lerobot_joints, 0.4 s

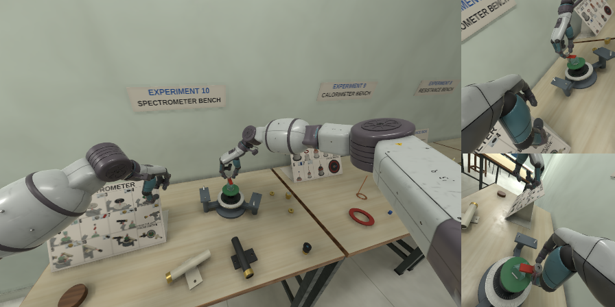R joints 106 33 -110 70 133 -52 -61, 803 -108 1054, -1 0 -100, 16 99 0, 11, tips 21 37 153, 24 82 155, 9 56 87. L joints 62 53 -45 120 55 -80 34, 642 196 1117, 1 0 -100, -94 34 -1, 18, tips 24 -31 133, 25 -86 135, 9 -54 93. Torso joints 551. Base. Head -9 29. Camera 141 -14 1558, 87 -13 -48, -15 -99 0
{"right_j1.pos": 105.7, "right_j2.pos": 32.9, "right_j3.pos": -110.4, "right_j4.pos": 70.3, "right_j5.pos": 133.0, "right_j6.pos": -52.3, "right_j7.pos": -60.6, "right_grip.pos": 9, "right_thumb_x.pos": 21.1, "right_thumb_y.pos": 37.1, "right_thumb_z.pos": 152.8, "right_index_x.pos": 24.2, "right_index_y.pos": 81.7, "right_index_z.pos": 154.6, "right_middle_x.pos": 8.9, "right_middle_y.pos": 55.5, "right_middle_z.pos": 86.7, "left_j1.pos": 62.0, "left_j2.pos": 53.0, "left_j3.pos": -45.3, "left_j4.pos": 120.1, "left_j5.pos": 54.5, "left_j6.pos": -79.7, "left_j7.pos": 33.7, "left_grip.pos": 15, "left_thumb_x.pos": 23.9, "left_thumb_y.pos": -31.2, "left_thumb_z.pos": 133.2, "left_index_x.pos": 25.3, "left_index_y.pos": -85.6, "left_index_z.pos": 135.5, "left_middle_x.pos": 8.9, "left_middle_y.pos": -54.2, "left_middle_z.pos": 93.3, "t1.pos": 551.2, "forward.pos": 0.0, "left.pos": 0.0, "turn_left.pos": 0.0, "pan.pos": -8.6, "tilt.pos": 28.8}

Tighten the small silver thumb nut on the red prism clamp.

{"right_j1.pos": 105.8, "right_j2.pos": 32.9, "right_j3.pos": -110.5, "right_j4.pos": 70.3, "right_j5.pos": 133.0, "right_j6.pos": -52.2, "right_j7.pos": -60.6, "right_grip.pos": 0, "right_thumb_x.pos": 3.3, "right_thumb_y.pos": 46.1, "right_thumb_z.pos": 153.2, "right_index_x.pos": 40.0, "right_index_y.pos": 73.1, "right_index_z.pos": 154.8, "right_middle_x.pos": 8.9, "right_middle_y.pos": 55.5, "right_middle_z.pos": 86.8, "left_j1.pos": 62.0, "left_j2.pos": 53.0, "left_j3.pos": -45.3, "left_j4.pos": 120.1, "left_j5.pos": 54.5, "left_j6.pos": -79.7, "left_j7.pos": 33.7, "left_grip.pos": 15, "left_thumb_x.pos": 23.9, "left_thumb_y.pos": -31.1, "left_thumb_z.pos": 133.2, "left_index_x.pos": 25.2, "left_index_y.pos": -85.9, "left_index_z.pos": 135.4, "left_middle_x.pos": 8.9, "left_middle_y.pos": -54.3, "left_middle_z.pos": 93.3, "t1.pos": 551.2, "forward.pos": 0.1, "left.pos": -0.1, "turn_left.pos": 0.0, "pan.pos": -8.7, "tilt.pos": 28.8}
